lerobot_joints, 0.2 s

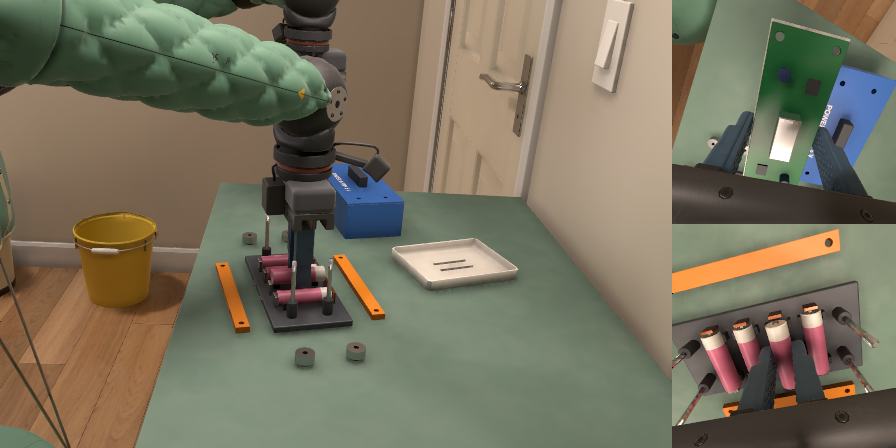R joints -38 123 38 120 110 -73 37, 648 -350 40, 1 0 -100, 19 -98 0, 17. L joints 109 25 -91 107 -72 92 4, 661 -51 133, 0 0 -100, 98 21 -1, 57. Torso joints 454. Camera 598 -1126 416, 11 92 -38, 99 -9 7
{"right_j1.pos": -37.9, "right_j2.pos": 123.4, "right_j3.pos": 37.9, "right_j4.pos": 120.1, "right_j5.pos": 109.7, "right_j6.pos": -72.8, "right_j7.pos": 37.0, "right_grip.pos": 15, "left_j1.pos": 109.1, "left_j2.pos": 25.4, "left_j3.pos": -90.8, "left_j4.pos": 107.2, "left_j5.pos": -71.6, "left_j6.pos": 91.6, "left_j7.pos": 3.9, "left_grip.pos": 52, "t1.pos": 454.5}

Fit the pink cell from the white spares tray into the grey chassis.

{"right_j1.pos": -38.6, "right_j2.pos": 123.0, "right_j3.pos": 38.3, "right_j4.pos": 120.1, "right_j5.pos": 109.1, "right_j6.pos": -72.9, "right_j7.pos": 37.2, "right_grip.pos": 0, "left_j1.pos": 109.0, "left_j2.pos": 25.4, "left_j3.pos": -90.8, "left_j4.pos": 107.2, "left_j5.pos": -71.6, "left_j6.pos": 91.6, "left_j7.pos": 3.9, "left_grip.pos": 50, "t1.pos": 455.4}
